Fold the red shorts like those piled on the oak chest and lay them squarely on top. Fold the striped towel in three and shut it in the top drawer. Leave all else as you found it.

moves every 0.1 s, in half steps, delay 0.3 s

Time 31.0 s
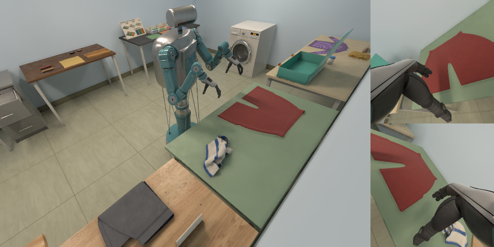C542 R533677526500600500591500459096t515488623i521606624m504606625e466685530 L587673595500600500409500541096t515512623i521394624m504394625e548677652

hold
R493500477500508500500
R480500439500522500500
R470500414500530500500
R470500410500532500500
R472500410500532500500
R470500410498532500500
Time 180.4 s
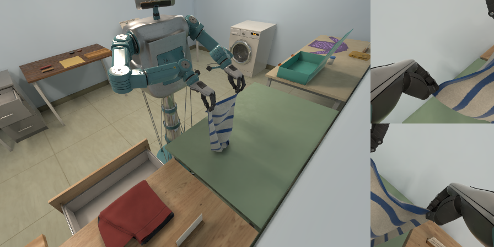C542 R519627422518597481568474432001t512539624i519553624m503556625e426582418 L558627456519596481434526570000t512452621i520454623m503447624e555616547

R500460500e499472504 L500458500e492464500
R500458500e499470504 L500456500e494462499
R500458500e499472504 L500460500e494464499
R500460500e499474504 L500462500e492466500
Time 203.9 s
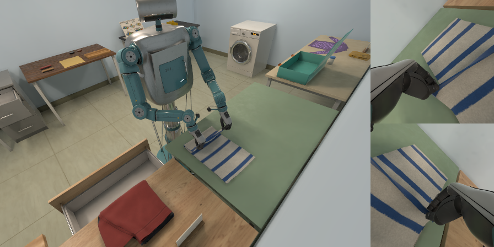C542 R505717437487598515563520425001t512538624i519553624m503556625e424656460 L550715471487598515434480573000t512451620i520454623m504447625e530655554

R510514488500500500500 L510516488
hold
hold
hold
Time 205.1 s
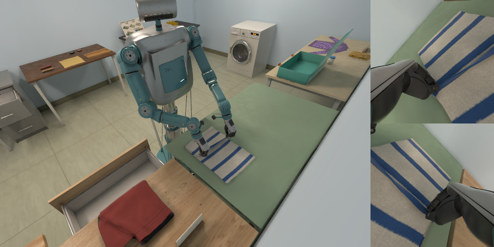C542 R510725430486598516563521425001t512538624i519553624m503556625e433653459 L556725464486598516435479573000t512451620i520454623m504447625e530651542

R505512493 L507512494
R505510493 L507512494
R503506495
L502502498
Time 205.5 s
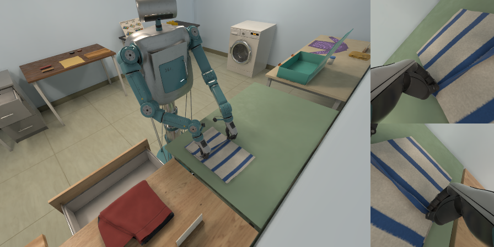C542 R512728428487598516563521425001t512538624i519553624m503556625e436652458 L558728462486598516435479573000t512451620i520454623m504447625e530649537

hold
L500500500
Ri501484493 Lt506483492
Rt505518492i501492496m501497497 Lt505493497i500503498m501503498
Rt504499499i502506500m501507500 Lt504512503i501487502m500492500
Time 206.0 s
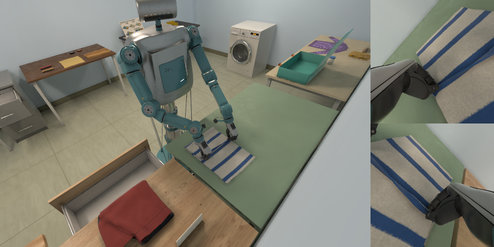C542 R512728427487598516563521425001t512538624i519553624m503556625e437652458 L558729461486598516435479573000t512451621i520454623m504447625e530648536

Rt503486500i502516501m501513500 Lt503526504i501474503m500488500
Rt502483501i501518501m501514501 Lt503529504i501479502m500482501
Rm500510501 Lt503521502i500485501
Rt500494500i500505500m500504500 Lt501507500m500494500
Rt500499500m500501500
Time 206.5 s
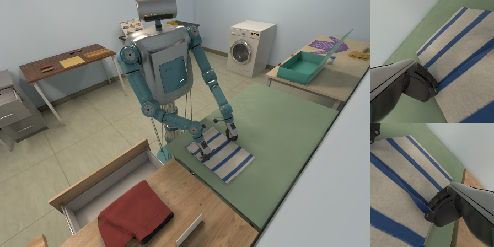C542 R512728427486598516563521425024t515528624i521566625m504567625e437652458 L559729461486598516435479573021t514471624i521434625m504435625e530648536

Ri500499500 Lt500499500
hold
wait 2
R506502492497500497500 L505500493495500497500
R513502485492500492500 L511500485490500492500
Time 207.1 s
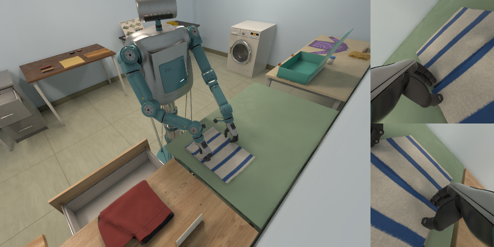C542 R512728427486598516563521425034t515523624i521571625m504571625e437652458 L558729461486598516435479573033t515477624i521429625m504429625e530648536

R516500482490500490500 L513502483490500490500
R516500482490500492500 L511502483490500490500
R519500477492500494500 L512500481492500494500
R521500473495500495500 L516498478495500495500
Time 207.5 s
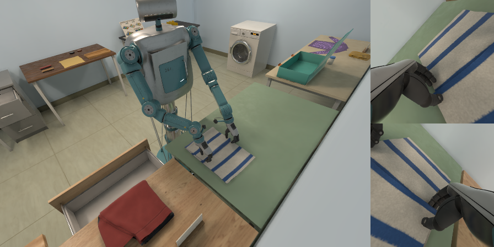C542 R515729424491599511563514424034t515523624i521571625m504571625e438652459 L560729459491599510434486574033t515477624i521429625m504429625e530648535

R524498468495500497500 L517498476495500497500
R524496468497500497500 L518498478495500497500
R519486473497500495500 L516484478495502497500e514478480
R514474478495500495500 L513472483497502497500e521490503
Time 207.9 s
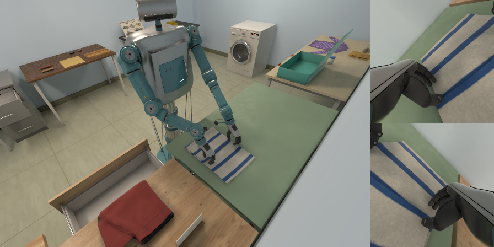C542 R519729418495600507564509423034t515523624i521571625m504571625e444648458 L564729454494600506433492574033t515477624i521429625m504429625e529644530

R512466481493500497500 L511468485497502495500e519498510
R512466481495500497500 L512468481495502495500e512498506
R512468481495502497500 L514468480495502497500
R511470483495500495500 L512470481495500497500
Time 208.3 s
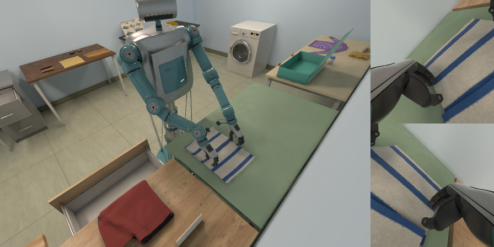C542 R523724413498600503564504423034t515523624i521571625m504571625e446646456 L567724450498600503434496575033t515477624i521429625m504429625e532641528

R506480490497500497500 L506482490
R502494498 L502494498
L500500500
hold
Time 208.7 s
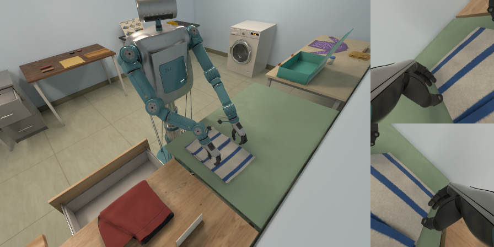C542 R525718410500600501564500423034t515523624i521571625m504571625e445646454 L569718446500600499434500576033t515477624i521429625m504429625e534640529

hold
R500500500 L500498500
Re496504493 Le506508507
Le508516510
Re490518494 Le509522512
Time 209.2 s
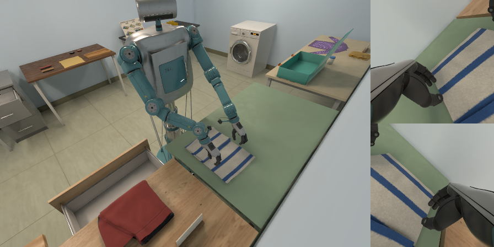C542 R525718410500600501564500423034t515523624i521571625m504571625e445646454 L569718446500600499434500575033t515477624i521429625m504429625e534640529

R500498500e490522494 Le509526514
R500498500e488526492 Le512530516
Re488530492 Le514532515
Re488534492 Le514534515
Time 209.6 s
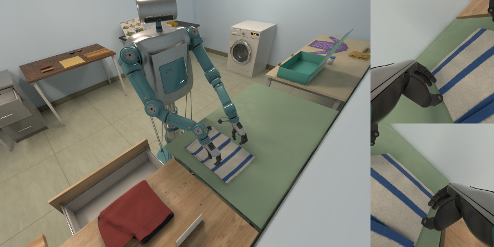C542 R525718410500600501564500423034t515523624i521571625m504571625e443649452 L569718446500600499434500575033t515477624i521429625m504429625e536645531

Re490536490 L500498500e514538515
Re489538488 Le516540515
Re491540488 Le517540513
Re491542488 Le517542511
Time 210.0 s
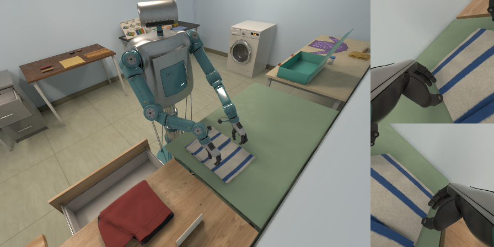C542 R525718410500600501564500423034t515523624i521571625m504571625e441656451 L569718446500600499434500575033t515477624i521429625m504429625e539652534

Re493542487 Le516542509
Re495542487 Le516542507
R500498500e497540486 Le515540505
Re499540486 Le515540503
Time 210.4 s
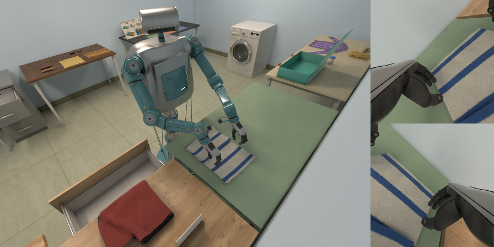C542 R525718410500600501564500423034t515523624i521571625m504571625e439665448 L569718446500600499434500575033t515477624i521429625m504429625e542661537

Re499540486 Le515540501
Re501540487 Le515540501
Re503538487 Le516538498
Re503538487 Le516536498
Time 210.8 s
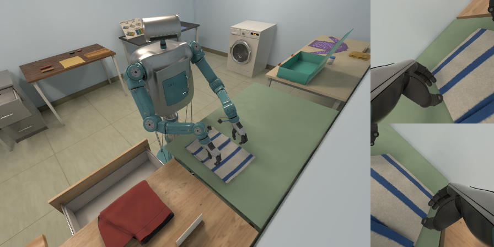C542 R525717410500600500564500423034t515523624i521571625m504571625e438674445 L569718446500600499434500575033t515477624i521429625m504429625e546670538

Re505536487 Le516536496
Re505536487 Le515536495
Re507536484 Le515536495
Re509536484 Le515536493
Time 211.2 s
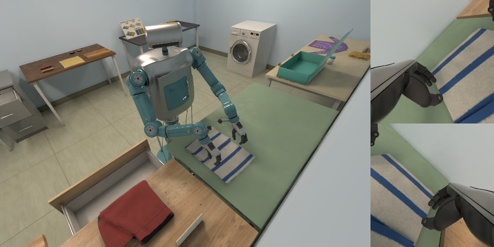C542 R525717410501600501564500423034t515523624i521571625m504571625e438683442 L569718446500600499434500575033t515477624i521429625m504429625e549678538

Re509536486 Le515536493
R500502500e509534486 Le514534491
Re510528488 L500502500e512526491
Re508520492 Le509520494
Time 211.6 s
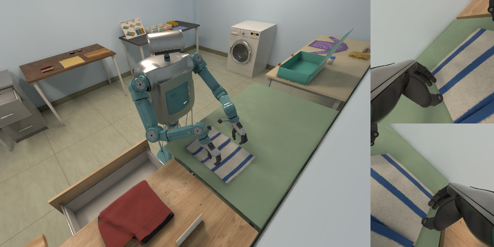C542 R525717410500600500564500423034t515523624i521571625m504571625e440690439 L569718446500600499434500575033t515477624i521429625m504429625e552686536

Re507516494 Le505516495
hold
R500504500e503510495 L500502498e503510497
Re503508495 Le503508497
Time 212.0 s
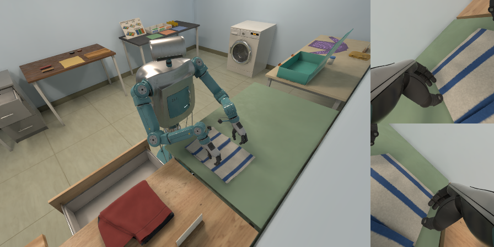C542 R525717410500600501564500423034t515523624i521571625m504571625e441695437 L569718446500600499434500575033t515477624i521429625m504429625e554691535

R500504500
hold
hold
hold
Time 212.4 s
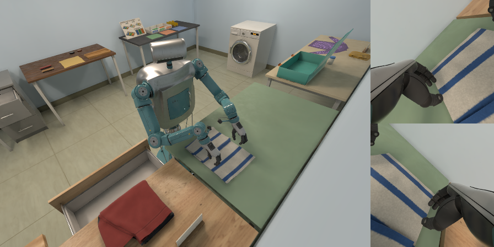C542 R525718410500600501564500423034t515523624i521571625m504571625e442697436 L569718446500600499434500576033t515477624i521429625m504429625e555693534

hold
R515506484 L515506484
R529510467 L527510467500502500500
R535512457 L534512460
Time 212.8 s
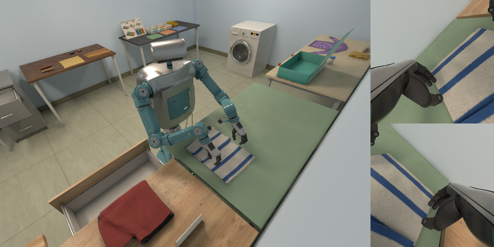C542 R525718410500600501564500423034t515523624i521571625m504571625e442697436 L569718446500600499434500575033t515477624i521429625m504429625e555693534

R534512458 L536512461
R534510460498500500500 L534512462
R534510460 L532512462
R534512460 L532512460500500498500
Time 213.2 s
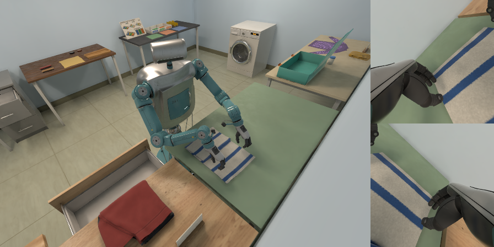C542 R532720402500600501564501423034t515523624i521571625m504571625e448693435 L576720438499600500435500576033t515477624i521429625m504429625e555689528

R532514462 L532512460
R526518470 L526518470
R519524477 L520524479
R516526482 L516528482
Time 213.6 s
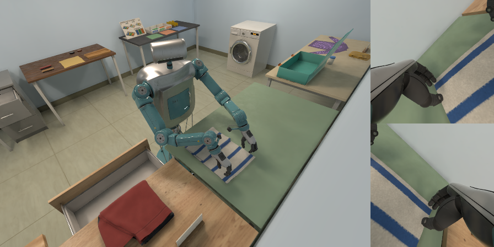C542 R539723393499600500564501423034t515523624i521571625m504571625e455687434 L583723430500600500435500576033t515477624i521429625m504429625e553683520

R515526484 L514526482
R510516490 L508516490
hold
hold
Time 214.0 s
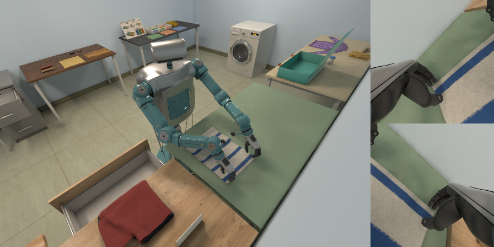C542 R543728389499600500564501423034t515523624i521571625m504571625e460684435 L587728425500600500435500576033t515477624i521429625m504429625e551679514

hold
L500502500
R500504498 L500506500
R500508500 L500508500
R500510500 L500508500
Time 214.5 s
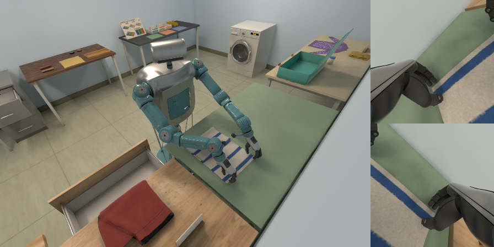C542 R543729388500600500564500423034t515523624i521571625m504571625e460684435 L587729425500600500435500576033t515477624i521429625m504429625e551678514

R500510500 L500508500
R500510500 L500510500
R498510500 L500510500
R498510500 L500510500
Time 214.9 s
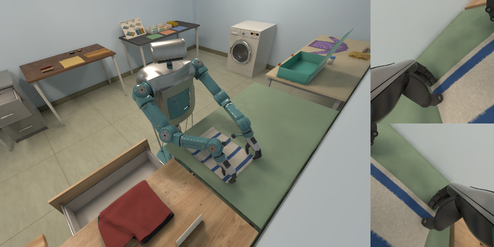C542 R543730388500600500564500423034t515523624i521571625m504571625e461684435 L587730425500600500435500576033t515477624i521429625m504429625e550679513

R500510500 L500510500
R500500500 L500500500
hold
hold
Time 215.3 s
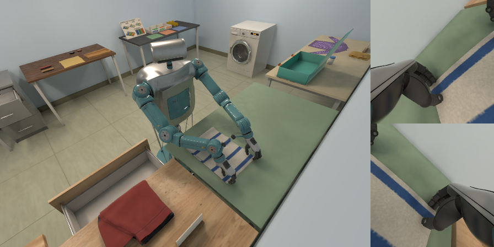C542 R543732388500600500564500423033t515523624i521571625m504571625e461684436 L587732425500600500435501576033t515477624i521429625m504429625e550679513

Rt500499500
hold
hold
Rm499500500
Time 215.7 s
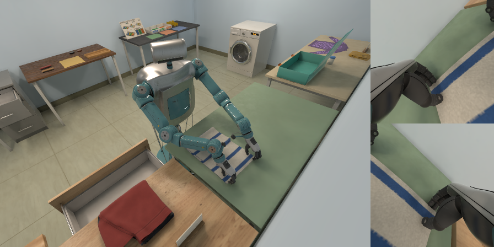C542 R543731388500600500564500423033t515523624i521571625m504571625e461684436 L587732425500600500435500576033t515477624i521429625m504429625e550679513

R500504500t500499501 L502504500t500500501
L502506500
R500506500 Lm500500501
R500508500 L500506500
L500508500
Rm501500501
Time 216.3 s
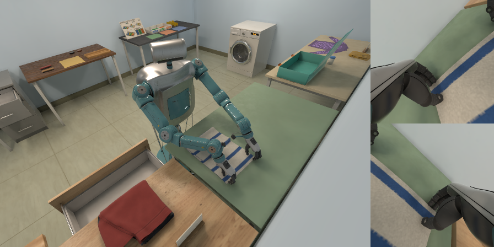C542 R543732388500600500564500423033t515523625i521571625m503571625e461684436 L587732425500600500435500576033t515477625i521429625m504429626e550678513

R500508500 Lm501499500
hold
Rt501498500 Lt500500499
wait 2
Rm500501500
Rt500503500i500498500m500496500 L500508502t500498500i500503500m499503500
R497508503t500505500i500496500m500495500 L498508502t500496500i500504500m499505500
R495508505m500495500 L495508505i500505500
R493510506t500505500i500496500m500496500 L494508508t500496500i500505500m500505500
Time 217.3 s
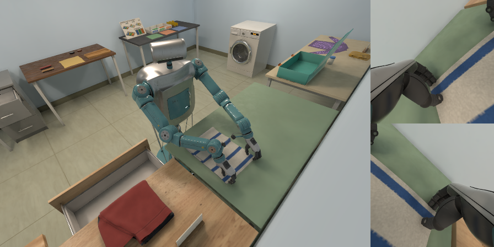C542 R543732388500600500564500423033t515523624i521570625m504570625e461684436 L587732425500600500435501576033t515477624i521430625m505429625e550679513

R493508506t500502500i500498500m499500500 L495508507t500497500
Rt501510498i500494499m500497499 Lt500498500
Rt502519494i500488497m500493498 L498508502t500502500
Rt502520493i500487496m500492498 Lt501492498i500507498m500503499
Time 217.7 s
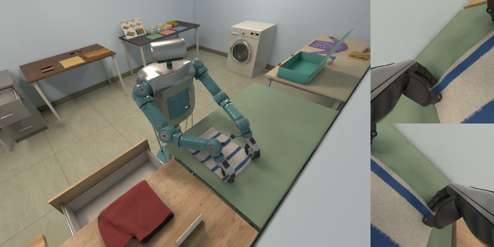C542 R542732389500600500564500423022t515529624i521566625m504564625e459686436 L586732426501600499435501576022t515472624i521435625m504436625e550680515

Rt501513496i500492498 Lt502483495i500513496m500506498
Rt500503500i500498500m500498500 Lt502482495i500512496
R500504502 Lt501485495i499509497m500505498
R498506502t501512495i499491497m501495498 L498506502t502484494i499511496m500506498
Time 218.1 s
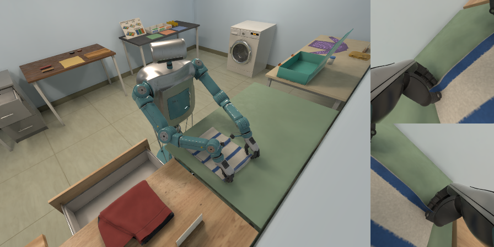C542 R542732389500600500564500423003t516540621i521558623m504559624e459686436 L586732426500600500435501576011t516466622i521442624m504439624e550681515

R497506505t502519492i499486495m501492497 L497506505t502484493
R495508507t502519491m500492497 L495508507t502483493i500513495m501505499
R494508508 L495508507t502483493i499514495m501505499
Rt502520491i499485494m500492497 L497508505t502482493
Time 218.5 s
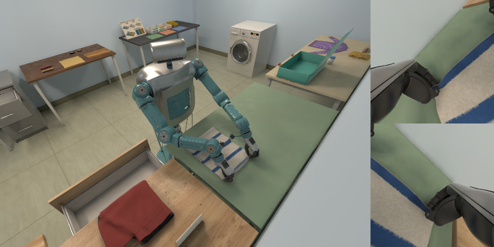C542 R542732390500600500564500423002t516541622i521558624m505558624e458687436 L585732427500600499435501576001t516460621i521444623m504445622e550681516

L498510502t501481492i499515494m500506498
Li500516494
R498510500m500492497 Lt502480492m500506498
hold
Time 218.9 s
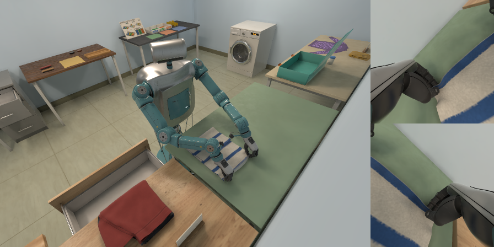C542 R541732391500600500564500423002t516541622i520558624m504557624e457687436 L585732427501600499435501576000t516460622i520444624m505446623e550682517

Lt501479491i498516494m500506498
Rt503521491i500484494m501492497 Lt501478490i497517493m500507497
hold
Li498517492
Rm500491496 Li502518492
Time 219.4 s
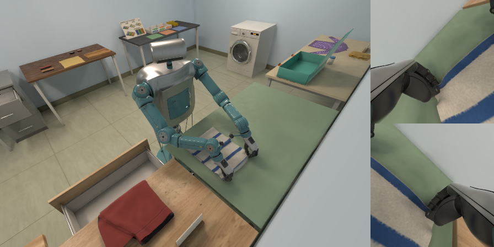C542 R541732391500600500564499423001t516541622i520558624m504556624e457687436 L585732427501600499435501576000t517460622i522445625m504448623e550682517

Rt502522490i499483493
Lt502477490i495517493m501506497
Li492514494
Li494515493
